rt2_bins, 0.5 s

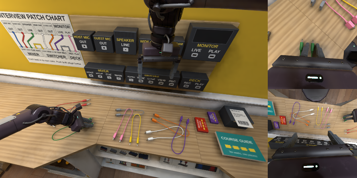R 486 -101 387, 0 0 -100, 0 100 0, 110. L 506 248 17, 27 -50 -82, -89 -46 0, 24. Base. Head -2 44. Camera 138 -2 658, 72 -3 -70, -4 -100 0

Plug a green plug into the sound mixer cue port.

0 128 128 128 128 128 128 0 128 128 127 128 128 128 255 128 128 128 128 128
